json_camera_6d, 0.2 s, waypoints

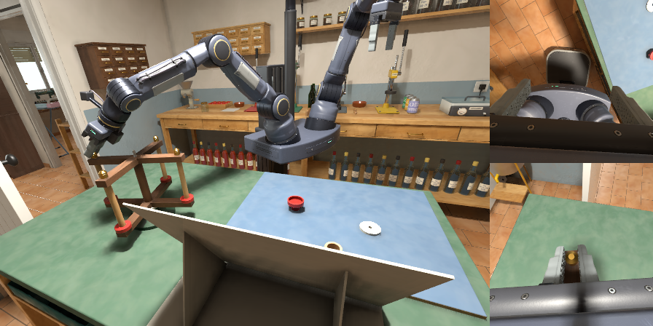R -467 -35 686, -65 66 37, 9 -42 90, 17. L 453 -387 745, 7 91 42, -79 31 -53, 110. Base. Camera 459, -7 -91 -42
{"right": {"position": [-0.467, -0.035, 0.686], "rotation": [-0.752, -0.623, -0.214, 0.090, -0.419, 0.904], "gripper": 0.017}, "left": {"position": [0.453, -0.387, 0.745], "rotation": [0.608, 0.292, -0.738, -0.791, 0.307, -0.530], "gripper": 0.110}, "base": [0.000, 0.000, 0.000]}

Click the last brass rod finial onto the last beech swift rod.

{"right": {"position": [-0.468, -0.035, 0.687], "rotation": [-0.751, -0.624, -0.215, 0.090, -0.419, 0.903], "gripper": 0.031}, "left": {"position": [0.453, -0.387, 0.745], "rotation": [0.608, 0.292, -0.738, -0.791, 0.306, -0.530], "gripper": 0.110}, "base": [0.000, 0.000, 0.000]}
